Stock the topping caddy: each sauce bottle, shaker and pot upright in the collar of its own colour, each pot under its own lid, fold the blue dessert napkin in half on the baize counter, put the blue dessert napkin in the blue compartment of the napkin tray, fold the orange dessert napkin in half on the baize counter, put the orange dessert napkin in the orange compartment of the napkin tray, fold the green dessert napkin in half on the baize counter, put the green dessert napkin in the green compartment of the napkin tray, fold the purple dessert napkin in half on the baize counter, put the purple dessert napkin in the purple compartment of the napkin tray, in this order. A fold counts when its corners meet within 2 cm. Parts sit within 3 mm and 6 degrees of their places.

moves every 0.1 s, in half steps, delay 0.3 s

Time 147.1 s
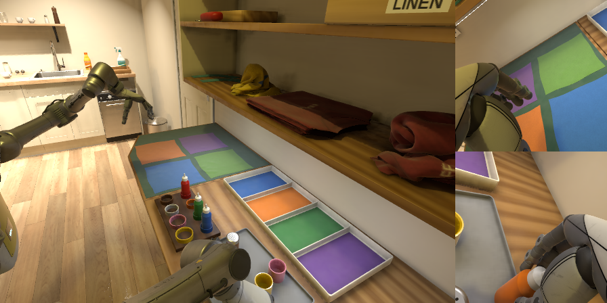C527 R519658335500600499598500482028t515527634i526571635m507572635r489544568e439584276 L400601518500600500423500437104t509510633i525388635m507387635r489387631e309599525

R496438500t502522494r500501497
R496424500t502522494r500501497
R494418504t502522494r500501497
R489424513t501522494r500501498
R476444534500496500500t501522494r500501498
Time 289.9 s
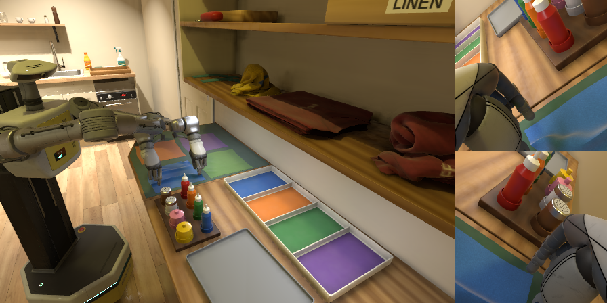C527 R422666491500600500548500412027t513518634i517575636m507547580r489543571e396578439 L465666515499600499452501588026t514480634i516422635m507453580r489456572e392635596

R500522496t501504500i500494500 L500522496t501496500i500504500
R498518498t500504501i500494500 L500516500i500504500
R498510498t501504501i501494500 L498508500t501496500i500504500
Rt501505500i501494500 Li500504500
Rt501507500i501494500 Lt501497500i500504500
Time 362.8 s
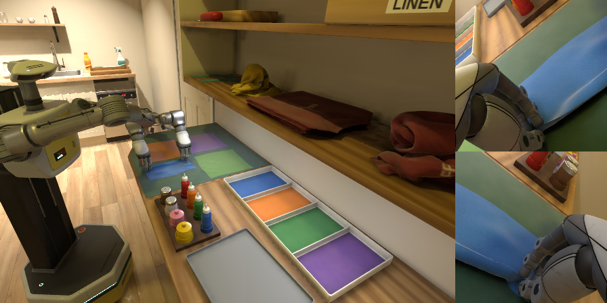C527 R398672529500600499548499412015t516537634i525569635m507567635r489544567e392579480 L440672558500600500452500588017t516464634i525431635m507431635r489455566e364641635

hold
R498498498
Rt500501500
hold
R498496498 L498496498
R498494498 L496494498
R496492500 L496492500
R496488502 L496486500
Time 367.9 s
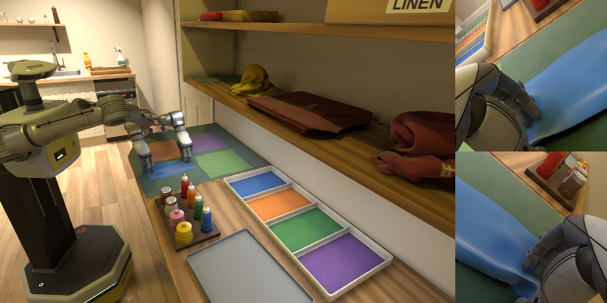C527 R399673529501600498556497417036t514525634i525577636m507577636r489544571e392579480 L442673558501600497443503582036t514475634i526423636m507423635r489457571e363643635

hold
R498500498m500500499 L498502498502500502500
R498502498502500502500 L500502498504500502500t500500499
L500502498504500502500
hold
Rt500499500
Rm500500501 Lt500500501
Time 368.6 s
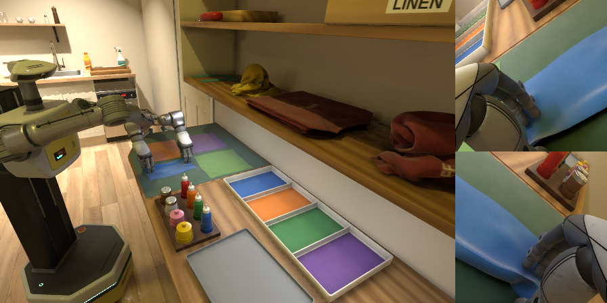C527 R399673529500600498556498417035t514525634i525577636m507577635r489544571e392579479 L442673558500600499443501582035t514475634i526424635m507423635r489457571e364642634

hold
Lm500500501
Ri500499500
R500502496t501503500i500496500m500497500 L500500498t501496500i500503500m500503500
R502500494t501507500i500493500m500493500 L502502494t501494500i500507500m500506500
R503500492t502510500i500493500m500490500 L503502492t501494500i500510500m500509500
R503502492t501504500i500494500m500495500 L503500492t501495500i500505500m500505500
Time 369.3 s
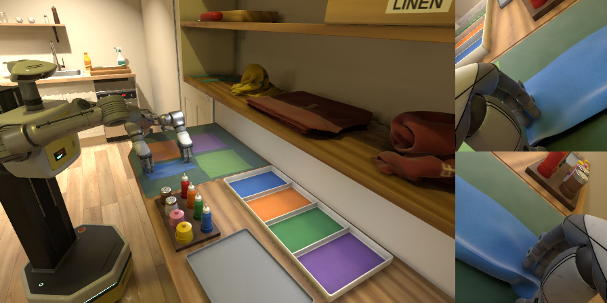C527 R399673528500600498556498417035t514525634i525576636m507576635r489544571e392579479 L442673558500600499443501582034t514475634i526424635m507424635r489457571e364642634

R503502492t501503500i500494500m500495500 L501502492t501495500i500505500m500505500
R501500492t500499500i500499500m500499500 L502502494t501496500
R502502494t500507498i500497499m500497499r500500499 L502502494t500494498i499504499m500503499r500500499
R502502494t501514496i499494498m500494498r500500497 Lt501488496i499507498m500506498r500500497
Rt502517495i499493498m500493497 L500502496t501486496i499508498m500507498
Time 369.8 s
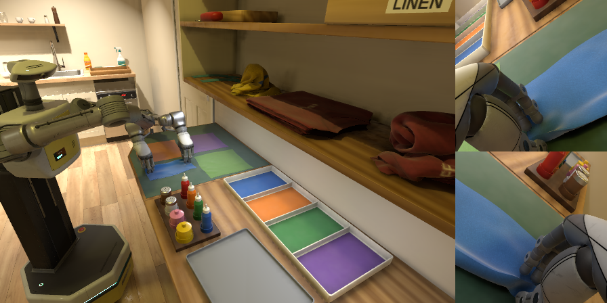C527 R401673527500600498556498417018t516533634i525567636m507566635r489544571e393579477 L443673556500600499443501582016t516466635i526433636m507433635r489457571e366643633

Rt501512496r500500497 Lt500490497r500500497
Rt500507498i500496499m500496499r500500497 Lt500494498r500500497
Rt499505498m500497499r500500497 Lt499498500i499502500m500501500r500500497
Rt499504499i500497499r500500497 Lt499501501i500500501m500499501r500500497
Rt499502500i500499500m500498500r500501497 Lt499502501r500499497
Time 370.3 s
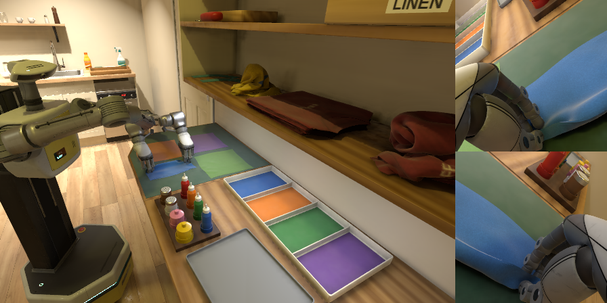C527 R401673526500600498556499417001t518544631i525562634m507561633r489544567e393579477 L444673556500600499443501582000t518456632i525440634m507440633r489457567e366643632

Rt500505498i499497499m500497499r500501497 Lt499498500i500502500m500501500
Rt500508498i499496499m499495499r500501497 Lt500492497i499505498m499505498
Rt500509497i499495498m499495498 Lt500489496i499506498m499506498r500499498
Rt500509497r500501498 Lt501489496
Rt500509497i499494499m500495498 L498500498t500490497r500499498
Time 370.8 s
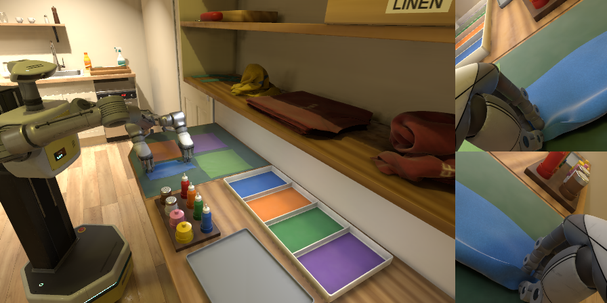C527 R401673526500600498556499417001t518544631i525561634m507561634r489545563e393579477 L444673556500600499443501582000t518456632i525441635m507441634r489456563e366643632

R500498498t500509497r500501499 Lt500491497i499506498r500499499
Rt500509497r500501499 L498498500t500492497m500504498r500499499
R498498498t500510497i499494498m500494498 Lt500493497i499506498r500499499
R498496498t500511497 L498496500t500493498
R498492498t500511496 L498492498t500493498
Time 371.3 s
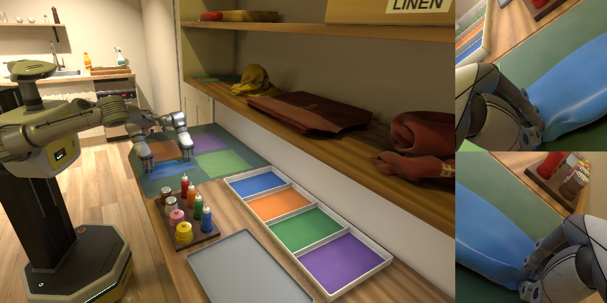C527 R401673526500600498556499417000t518544632i525560635m507560634r489546560e393579476 L444673556500600499443501582000t519451631i525443634m506444633r489454561e366643632

R498488498t501512496i499493498m499494498 L498488498t500493498
R496486498t501512496 L498484498t500493497i498507497m500503499
R496484498t501512496 L498482498t500492497
R498484498t501512495m500493497 L498482498t500492497i498508497m500503500
R498498498t501512495i499493497 L498498498t498508503i500500501m501495503r500503511
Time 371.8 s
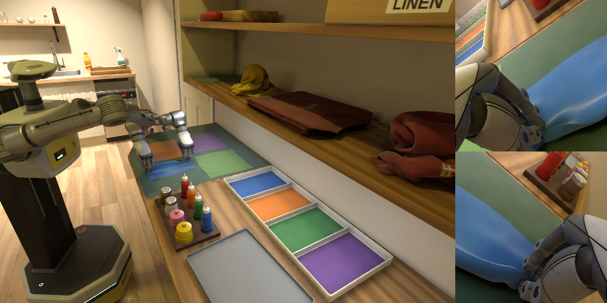C527 R401671526500600498556499417000t518544633i525559635m506559635r489547560e392577476 L444671556500600499443501582000t519451632i526442635m506446632r489454560e367642632

R498506498t501512495 Lt499504503i500504501m501499503
Rt501513495 Li500505500m500501502
Rt501513496 Lt500498501i500507499m500504501
Rt501513496 Lt500498500i499503499m500501500
Rt501513495 Lt501496499i499501499m500501499
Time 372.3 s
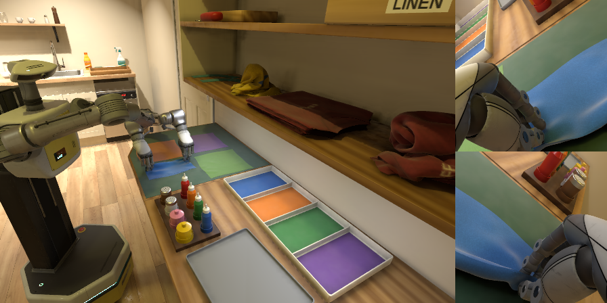C527 R401670526500600498556499417000t518544633i525559635m507559634r489547560e392577476 L444670556500600499443501582000t517456635i526444636m507444635r489457571e367641632

Rt501513495i498493498m499492497 Lt500497499i499500499m500500499
Rt501513495 Lt501494498i499503499m500502499r500500499
Rt501513495 Lt501490497i499505498m499504498r500500497
Rt501513495i499492497 Lt501489496i498506498m499505498
Rt501513495 Lt501492497i499505498m500504498r500500497
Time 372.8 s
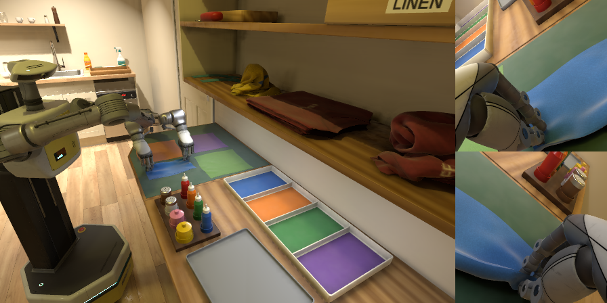C527 R401670526500600498556499417000t518545633i525559635m506558635r489547560e392577476 L444670556500600499443501582000t518455635i526444636m507445635r489457571e367641632

Rt501513495 Lt501492497m500503498r500499497
Rt501514495 Lt501491497i499506498m500503498
Rt501514495 Lt501490497i498506498m499504498r500499498
Rt501514495 Lt501489496r500499498
Rt501514495 Lt501491497m500503498r500499498
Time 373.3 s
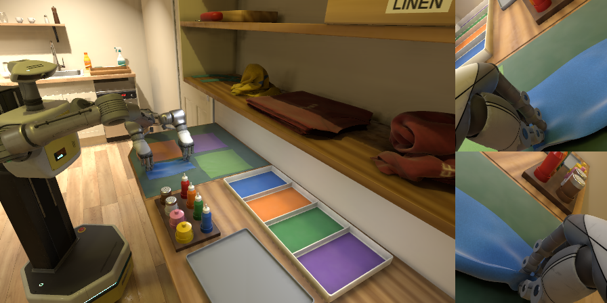C527 R401670526500600498556499417000t518545633i526559635m506558635r489547560e392577476 L444670556500600499443501582000t518453634i527444636m507446635r489456566e367641632

Rt501514495i498492497m500492496 Lt501493498i498505498m500503499
Rt501514495 Lt501492498
Rt501514495 Lt501493498m500503499
Rt501514495 Lt500495498i499504498m500501499r500501501
Rt501514495 Lt500498499i499503499m500500499r500501503
Rt501514494i498491497 Lt500496498i499504499m500501499r500501504
Rt501514494 Lt501490496i498507498m500504498r500500502
Rt501514495 Lt501489496r500500499
Rt501514495 Lt501488496i498507497m499505498r500500497
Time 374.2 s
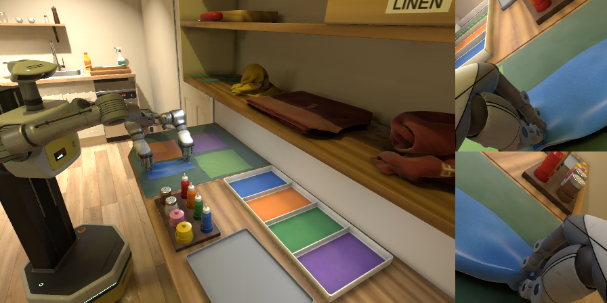C527 R401670526500600498556499417000t518545634i525559635m506558635r489547560e392577476 L444670556500600499443501582000t518454634i526444636m507446635r489456566e367641632

Rt501514495 Lt501490496m499504498
Rt501515494 Lt501491496r500499498
Rt501515494 Lt501490496
Rt501515494 Lt501485495i498509497m500505497r500499498
Rt501514494 Lt502483494i498509496m500506497
Rt501514494 L498498496t501490496i498505498m500502498r500500499
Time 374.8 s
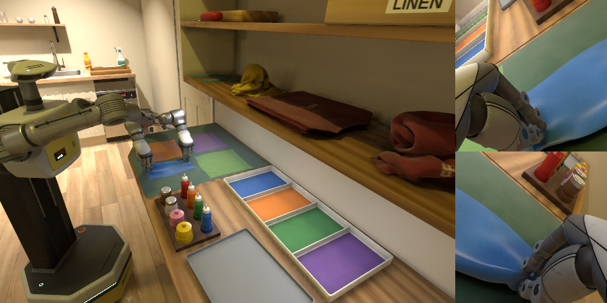C527 R401670526500600498556499417000t518545634i525559635m506558635r489547560e392577476 L444670556500600499443501582000t518453634i526444636m506447634r489455564e367641632

Rt501515494 L498496494500502500500t498507500i501492500m500488501r500501504
Rt501515495 L499494488502504500500t497518501i501482500m500482501r500501506
Rt501515495 L499494484502504500500t496524501i500479501m501479502r500501506
Rt501515494 L501496482500504500500t497520500i499484499m500483500r500501505
Rt501515494 L501498484
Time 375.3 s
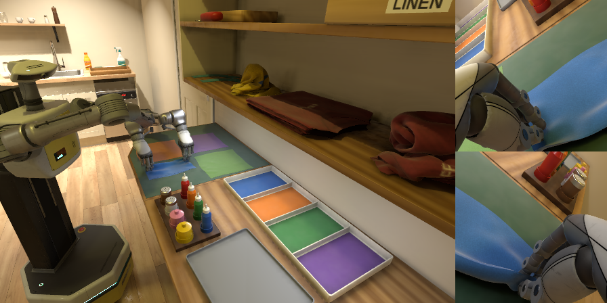C527 R401670526500600498556499417000t518544633i525558635m506558635r489547560e392577476 L444670555500600499444500583004t517458634i527437636m507437635r489456566e368641632

Rt501515494 L499502488500502500500i499498499m499496500
Rt501515494 L497508490i500499500
Rt501515494 L500512494
Rt501515494 L500512496
Rt501515494 L498508498
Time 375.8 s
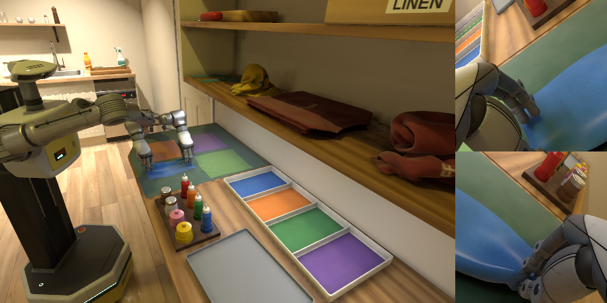C527 R401670526500600498556499417000t518545634i525559636m506558635r489547560e392577476 L444670551499600500446500584040t514477634i526421635m507421635r489457571e369642630

Rt501515494 L498504498
Rt501515494
Rt501515494 L498500498
Rt501515494
Rt501515494
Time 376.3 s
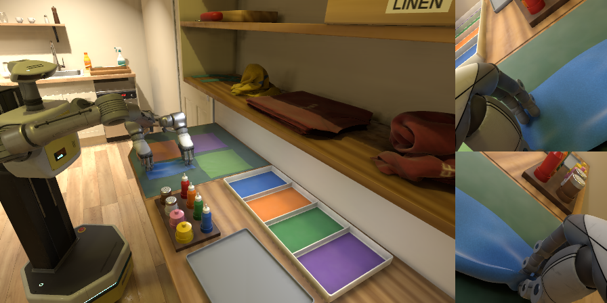C527 R401670526500600498556499417000t518545634i525559636m506558635r489547560e392577476 L444673551500600499446500584040t514478634i526421635m506421635r489457571e369643629

Rt501515494
Rt501515494 L498500498m501499500
Rt501515494 L498504498
Rt501515494
Rt501515494 L498504498
Rt501515494
Rt501515494
Rt501515494 L498506498m500499501
Rt501515494
Rt501515494 Lt500499501i499499501
Rt501515494
Rt501515494
Rt501515494 L500506496t501496500i500503500m500504500
Rt501515494 L502504494t501493500i500507500m500507500
Rt501515494 L503504490t502490500i500510500m500510500
Rt501515494 L503504490t501493500i500506500m500505500
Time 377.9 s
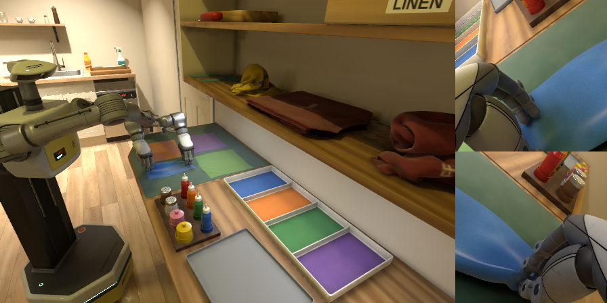C527 R401670526500600498556499417000t518545634i525559636m506558635r489547560e392577476 L444673551500600500446500584040t514478635i525422636m507422635r489457571e369643629

Rt501515494 L503504490t501497499i500507499m500505500
Rt501515494 L503504490t501493498m500502499
Rt501515494 L503504490t501486496i499506498m499505498r500500497
Rt501515494 L501504492t502480495i499507498m499506498
Rt501515494 L500502494t501485496m500505498r500500497
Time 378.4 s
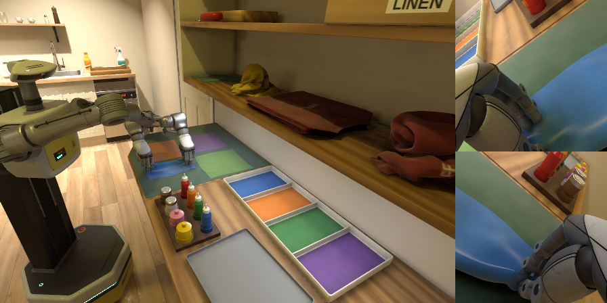C527 R401670526500600498556499417000t518545634i525559636m506558635r489547560e392577476 L446673549499600500446500584023t515472634i525433635m507432635r489457571e371643627

Rt501515494 Lt500491498i500504499m500504499r500500497
Rt501515494 Lt499495499i500504499m500503499r500500497
Rt501515494 Lt499496499r500500497
Rt501515494 Lt499499500i500503500m500502500r500499497
Rt501515494 Lt499502501i500501501m500500501r500499497
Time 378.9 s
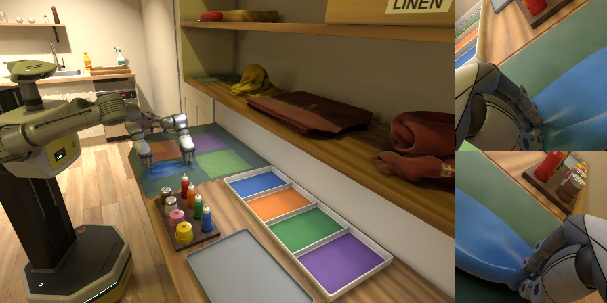C527 R401670526500600498556499417000t518545634i525559636m506558635r489547560e392577476 L446673548499600499446500584001t518455631i525438634m506438633r489456566e371643626

Rt501515494 Lt499503501r500499497
Rt501515494 Lt499503501r500499498
Rt501515494 Lt499503501m500499501r500499501
Rt501515494 Lt499503501i500499500r500500503
Rt501515494 Lt499503501r500501504
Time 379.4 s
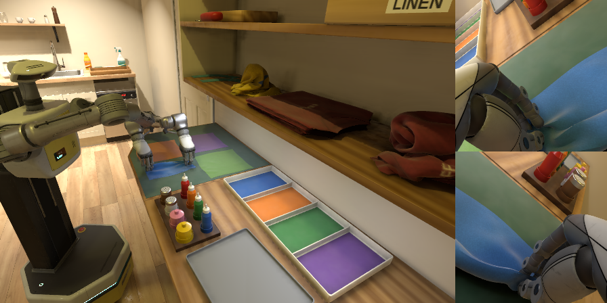C527 R401670526500600498556499417000t518545634i525559636m506558635r489547560e392577476 L446673548500600499446500584004t517458632i525439635m506438634r489455562e371643626

Rt501515494 Lt499503501r500501504
Rt501515494 Lr500501503
Rt501515494 Lm500499501r500500502
Rt501515494 L496502502t499505501i501496501m500496501r500500502
Rt501515494 L494502504t498512501i501489501m500489501r500500503
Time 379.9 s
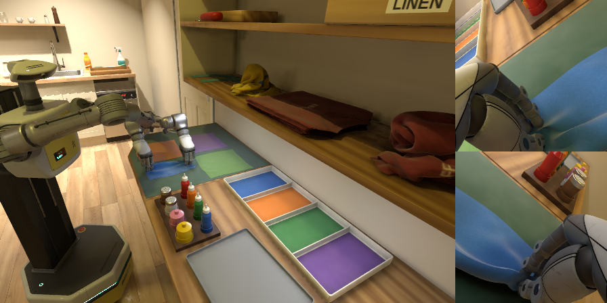C527 R401670526500600498556499417000t518545634i525559636m506558635r489547560e392577476 L446673548500600499446500584006t517461633i525438634m506438634r489456567e371643626

Rt501515494 L493502508t497517501i501482501m500482501r500501503
Rt501515494 L493502508t497517501i500483501m500483501r500501503
Rt501515494 L493502508t498514500i500485500m500486500
Rt501515494 L493502508t498511499i500489500m501491500
Rt501515494 L492502506i500492500m501493500
Rt501515494 L494502504t499507500
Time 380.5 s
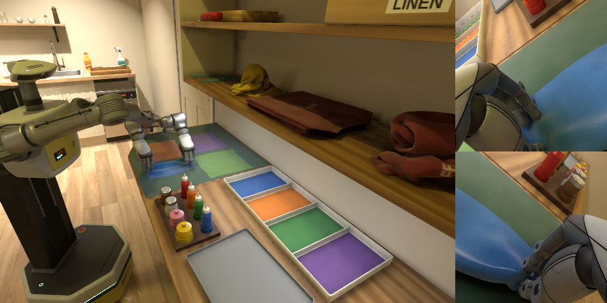C527 R401670526500600498556499417000t518545634i525559636m506558635r489547560e392577476 L445673550500600499446500584038t514476634i526422635m506421635r489457571e370643628

Rt501515494 L496502502i500495500m500495501
Rt501515494 Lt500492500i500502500m500502500r500500499
Rt501515494 Lt501483499i500507500m499507500r500500497
Rt501515494 L498502498t502479497i499510499m499509499
Rt501515494 Lt501485497i499509499m500508499r500500497
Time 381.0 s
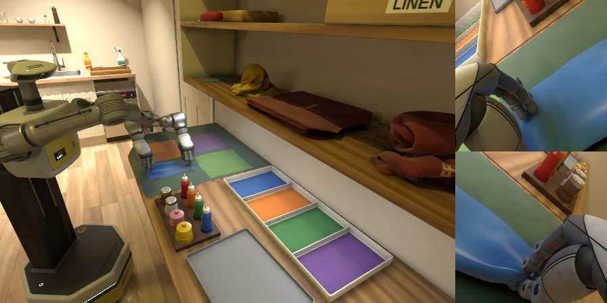C527 R401670526500600498556499417000t518545634i525559636m506558635r489547560e392577476 L444673551500600499446501584055t513485634i526414635m507414634r489457572e369643629

Rt501515494 Lt500493499i500507500r500500497
Rt501515494 Lt499501501i500503500m500502500r500500497
Rt501515494 Lt498504502m500501501r500500497
Rt501515494 Lt499504501i500502500r500499497
Rt501515494 L498500500t499504501
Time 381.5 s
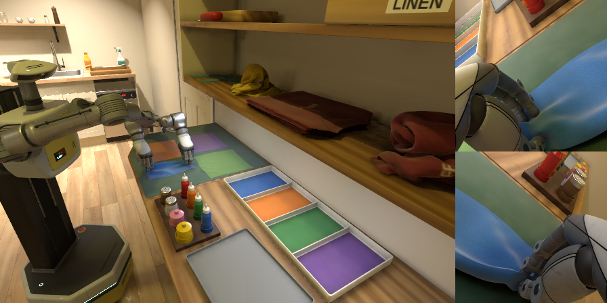C527 R401670526500600498556499417000t518545634i525559636m506558635r489547560e392577476 L444673551500600499446501584025t516464632i525422635m507424634r489457567e369643629

Rt501515494 L498496500r500498500
Rt501515494 L496492500t499503501r500499502
Rt501515494 L496486502r500500503
Rt501515494 L494484504r500501503
Rt501515494 L491486509t499506501i500498501m500498501r500501505
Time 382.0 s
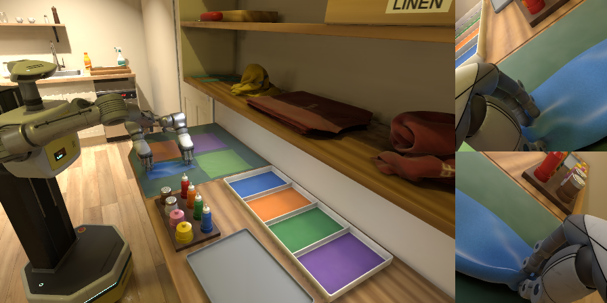C527 R401670526500600498556499417000t518545634i525559636m506558635r489547560e392577476 L444673551499600499446500584029t515470633i525424635m507424635r489455564e369643630

Rt501515494 L489490513t499509500i500494501m500494501r500501505
Rt501515494 L502502494
Rt501515494
Rt501515494
Rt501515494
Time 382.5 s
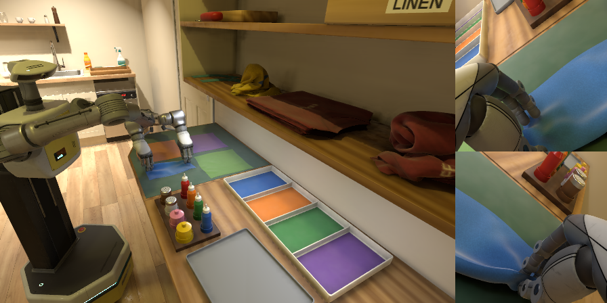C527 R401670526500600498556499417000t518545634i525559636m506558635r489547560e392577476 L443670554500600500446500584041t514478634i525421636m507421635r489457571e368642631

Rt501515494
Rt501515494 L496496500
Rt501515494 L494496502
Rt501515494 L492496506498500498500
Rt501515494 L491496509
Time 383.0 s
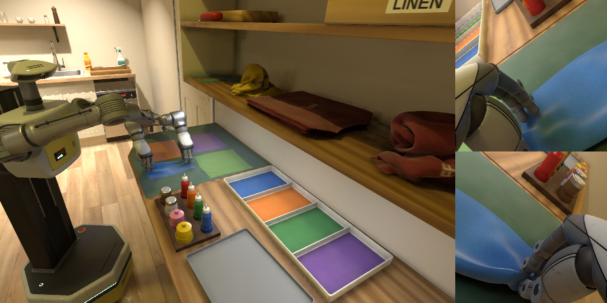C527 R401670526500600498556499417000t518545634i525559636m506558635r489547560e392577476 L444671552499600500446500584045t514480634i525418636m507418636r489457571e369642630

Rt501515494 L489498509498500498500
Rt501515494 L490506507
Rt501515494 L494510502
Rt501515494 L496506500
Rt501515494 L498502498
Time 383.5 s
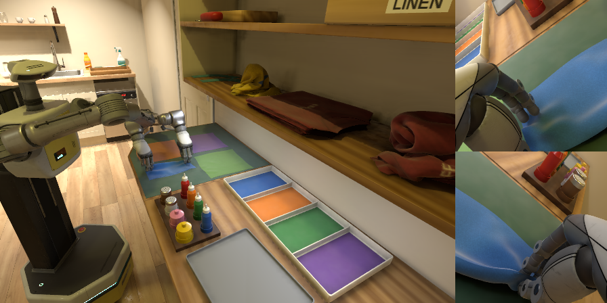C527 R401670526500600498556499417000t518545634i525559636m506558635r489547560e392577476 L442671554501600498446502584045t514480634i525418636m507418636r489457571e366642633

Rt501515494 L498500498
Rt501515494
Rt501515494
Rt501515494
Rt501515494 L498500498
Rt501515494 L498502498
Rt501515494 L498504498
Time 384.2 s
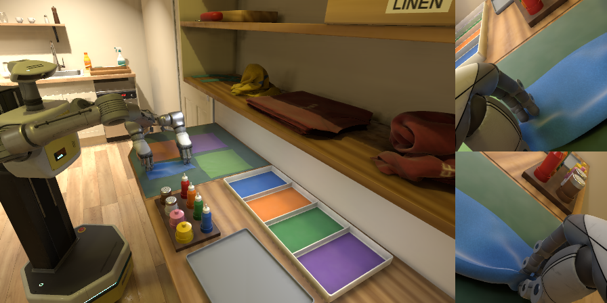C527 R401670526500600498556499417000t518545634i525559636m506558635r489547560e392577476 L442673555501600498446502584045t514480634i525418636m507418636r489457571e365643633

Rt501515494 L498506498
Rt501515494
Rt501515494 Li501499499
Rt501515494
Rt501515494 Lm500499500
Rt501515494
